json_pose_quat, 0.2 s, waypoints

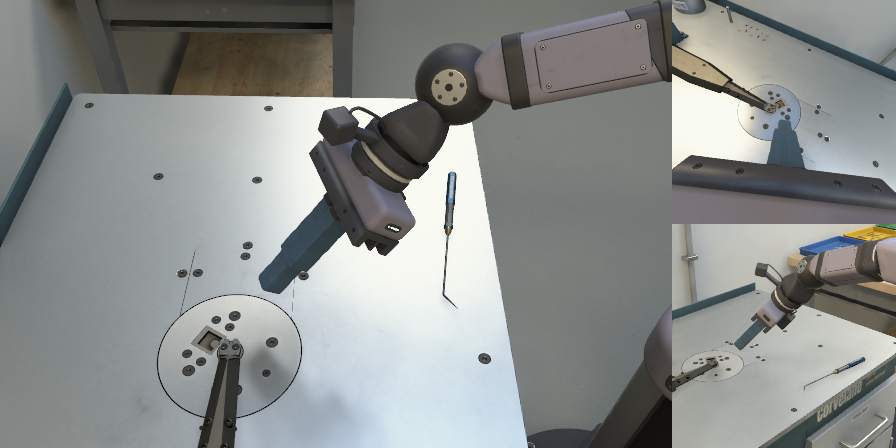R 458 -394 59, 59 -28 -76, -41 -91 2, 0. Camera 707 -37 612, -46 -49 -74, -73 69 0
{"arm": {"position": [0.458, -0.394, 0.059], "rotation": [0.082, 0.917, -0.192, 0.339], "gripper": 0.000}}

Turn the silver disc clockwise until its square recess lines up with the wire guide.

{"arm": {"position": [0.463, -0.395, 0.044], "rotation": [0.079, 0.917, -0.193, 0.341]}}
